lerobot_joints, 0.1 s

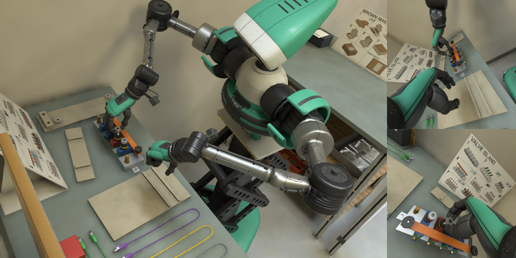R joints 114 57 -112 123 58 -65 74, 493 -159 967, 0 -1 -100, 100 2 0, 16, tips 14 32 125, 24 62 125, 6 63 126, -10 43 56, -22 42 51. L joints 117 57 -109 114 114 -49 -25, 446 92 1012, 1 -1 -100, -28 96 -1, 34, tips 15 -23 124, 23 -71 125, 6 -71 125, -10 -40 66, -21 -39 60. Torso joints 260. Base. Camera 800 638 1801, -46 -57 -68, -85 50 16
{"right_j1.pos": 114.1, "right_j2.pos": 56.9, "right_j3.pos": -112.4, "right_j4.pos": 122.8, "right_j5.pos": 57.9, "right_j6.pos": -64.7, "right_j7.pos": 74.1, "right_grip.pos": 16, "right_thumb_x.pos": 14.1, "right_thumb_y.pos": 31.9, "right_thumb_z.pos": 124.7, "right_index_x.pos": 23.8, "right_index_y.pos": 62.2, "right_index_z.pos": 124.9, "right_middle_x.pos": 5.9, "right_middle_y.pos": 62.6, "right_middle_z.pos": 126.1, "right_ring_x.pos": -9.9, "right_ring_y.pos": 43.0, "right_ring_z.pos": 56.1, "right_little_x.pos": -22.0, "right_little_y.pos": 41.9, "right_little_z.pos": 50.8, "left_j1.pos": 116.6, "left_j2.pos": 56.7, "left_j3.pos": -108.6, "left_j4.pos": 114.0, "left_j5.pos": 114.1, "left_j6.pos": -48.8, "left_j7.pos": -25.0, "left_grip.pos": 35, "left_thumb_x.pos": 15.0, "left_thumb_y.pos": -22.7, "left_thumb_z.pos": 124.1, "left_index_x.pos": 23.4, "left_index_y.pos": -71.2, "left_index_z.pos": 125.2, "left_middle_x.pos": 6.2, "left_middle_y.pos": -71.1, "left_middle_z.pos": 125.2, "left_ring_x.pos": -9.9, "left_ring_y.pos": -40.2, "left_ring_z.pos": 66.1, "left_little_x.pos": -21.0, "left_little_y.pos": -39.1, "left_little_z.pos": 59.8, "t1.pos": 259.6, "forward.pos": 0.0, "left.pos": 0.0, "turn_left.pos": 0.0}

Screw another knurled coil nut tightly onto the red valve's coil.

{"right_j1.pos": 113.3, "right_j2.pos": 56.9, "right_j3.pos": -112.8, "right_j4.pos": 122.9, "right_j5.pos": 56.7, "right_j6.pos": -64.2, "right_j7.pos": 74.7, "right_grip.pos": 0, "right_thumb_x.pos": 14.1, "right_thumb_y.pos": 40.5, "right_thumb_z.pos": 122.5, "right_index_x.pos": 22.9, "right_index_y.pos": 58.0, "right_index_z.pos": 123.9, "right_middle_x.pos": 5.8, "right_middle_y.pos": 56.7, "right_middle_z.pos": 124.0, "right_ring_x.pos": -10.3, "right_ring_y.pos": 42.6, "right_ring_z.pos": 55.6, "right_little_x.pos": -21.3, "right_little_y.pos": 41.0, "right_little_z.pos": 51.4, "left_j1.pos": 116.6, "left_j2.pos": 56.7, "left_j3.pos": -108.6, "left_j4.pos": 114.0, "left_j5.pos": 114.1, "left_j6.pos": -48.8, "left_j7.pos": -25.0, "left_grip.pos": 35, "left_thumb_x.pos": 15.1, "left_thumb_y.pos": -22.4, "left_thumb_z.pos": 124.1, "left_index_x.pos": 23.4, "left_index_y.pos": -70.8, "left_index_z.pos": 125.1, "left_middle_x.pos": 6.2, "left_middle_y.pos": -71.1, "left_middle_z.pos": 125.1, "left_ring_x.pos": -10.0, "left_ring_y.pos": -40.2, "left_ring_z.pos": 65.9, "left_little_x.pos": -21.6, "left_little_y.pos": -39.1, "left_little_z.pos": 59.2, "t1.pos": 259.6, "forward.pos": 0.0, "left.pos": 0.0, "turn_left.pos": 0.0}
